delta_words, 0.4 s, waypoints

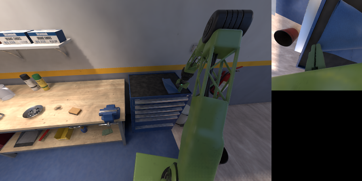R 474 675 730, 0 100 0, -72 0 69, 1. Base. Head 8 42. Camera 1652, 0 67 74, 100 0 0

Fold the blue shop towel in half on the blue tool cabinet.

R left 2 up 2 tipaway 0 close 1 B500500500 E501500
